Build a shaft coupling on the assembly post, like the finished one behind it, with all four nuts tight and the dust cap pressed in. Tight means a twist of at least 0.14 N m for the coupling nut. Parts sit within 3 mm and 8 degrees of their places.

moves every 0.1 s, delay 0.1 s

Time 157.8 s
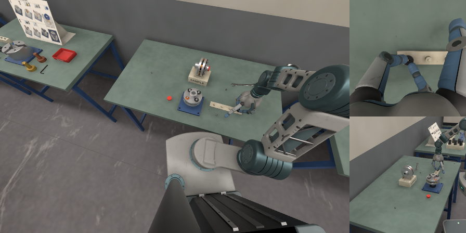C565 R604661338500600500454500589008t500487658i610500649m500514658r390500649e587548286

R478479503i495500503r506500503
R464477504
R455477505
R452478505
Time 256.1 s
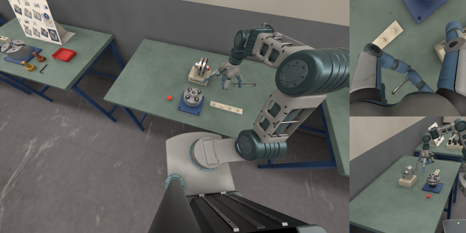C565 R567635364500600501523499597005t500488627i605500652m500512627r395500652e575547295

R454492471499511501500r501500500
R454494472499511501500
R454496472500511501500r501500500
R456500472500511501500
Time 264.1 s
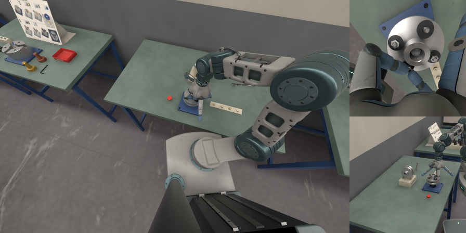C565 R532645343500600501600500496006t500489625i624500638m500513627r376500638e568545290

R500495501500445500500
R500499499500440500500
R500505500500440500500t500502498
R500509501500448500500t500503496
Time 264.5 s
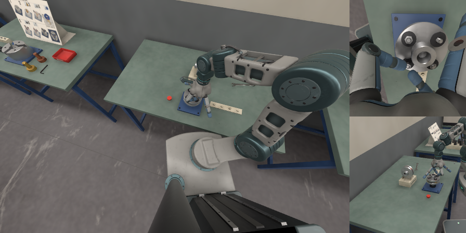C565 R532643343500600500583500556010t500484631i624500638m500513628r376500638e569544290

R499509500500489500500
R500506500500534499500
R501504500500556499500t500501499e497504497
R501503500500561500500e497504496
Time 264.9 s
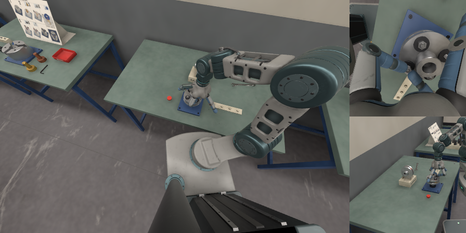C565 R532646343500600500570500572008t500486627i624500638m500513627r376500638e568544292

R500501500500562500500
R501498501500554500500m500499501
R501494500500512500500
R501491500500468500500t500502500
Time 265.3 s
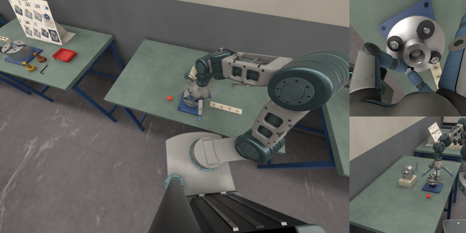C565 R532645343500600500600500496008t500486627i624500638m500514627r376500638e567545290

R500493500500445500500
R500498500500441500500t500500501
R500505500500440500500
R500510500500448500500t500499500e497502504
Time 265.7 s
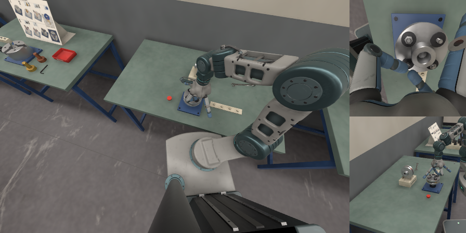C565 R532643343500600500576500565006t500488627i624500638m500513628r376500638e569544291

R500509501499489500500e496504502
R500507500499534500500
R500507500500556500500t500498504
R501506500500561499500t500497505m500501501
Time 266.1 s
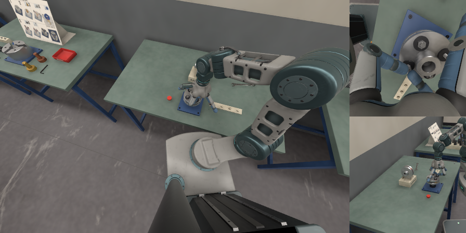C565 R532645343500600500570500572005t500489624i624500638m500513627r376500638e568545291

R501504500499561500500t500497506
R501503500499557500500t500496507
R501503500500537500500
R501503500500515499500t500495508
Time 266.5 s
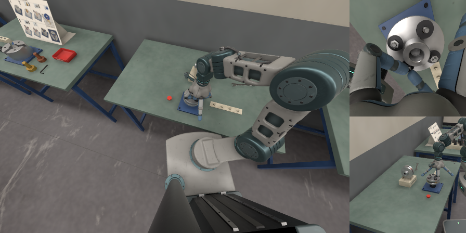C565 R532645343500600500599500488005t500489625i624500638m500513627r376500638e568545290

hold
Rt500494508
R500504500499497500500
R500500500499477500500
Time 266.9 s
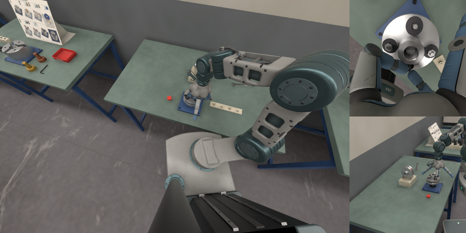C565 R532644343500600500598500483006t500489626i624500638m500513628r376500638e568545290

R500496500500454500500t500493508
R499496500500442500500t500494506e501499499
R500499500500440500500t500499500e499500500
R500505500500440499500t500504495
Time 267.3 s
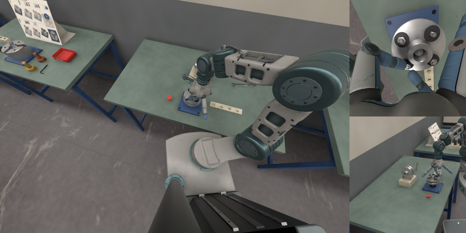C565 R532643343499600500593500537012t500483633i624500638m500513628r376500638e569544289

R500509500500448500500
R500509501500489500500t500503496
R500505500500534500500
R500503500500557500500t500501499
